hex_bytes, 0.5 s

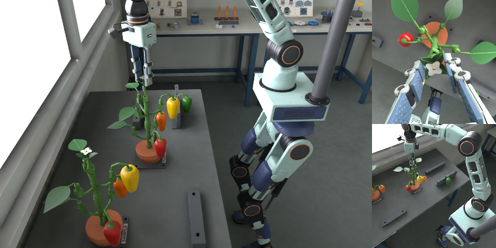R -141 458 922, 1 100 -1, -75 1 67, 34. Base. Camera 821, 0 58 82, 100 0 0

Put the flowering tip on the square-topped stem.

801803922800800800D20800800800
